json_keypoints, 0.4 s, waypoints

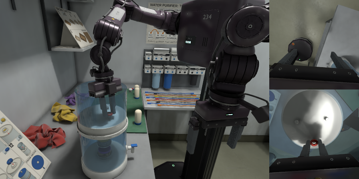R 546 -6 1032, -4 17 -98, -97 -23 0, 25. L 383 300 1047, 0 -1 -100, 94 -33 0, 110. Base. Camera 726 469 1322, -48 -80 -36, -86 50 3
{"right": {"points": [551.3, -26.3, 1150.1, 568.1, -0.7, 1032.0, 524.3, -11.2, 1032.0]}, "left": {"points": [383.5, 300.6, 1167.4, 444.2, 278.3, 1047.2, 321.7, 321.7, 1047.6]}, "base": [0.0, 0.0, 0.000]}

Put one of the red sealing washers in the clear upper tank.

{"right": {"points": [550.5, -24.7, 1147.4, 564.6, 0.3, 1029.2, 526.3, -8.9, 1029.3]}, "left": {"points": [383.4, 299.9, 1167.6, 444.1, 277.7, 1047.4, 321.5, 321.0, 1047.8]}, "base": [-0.1, -0.5, 0.001]}
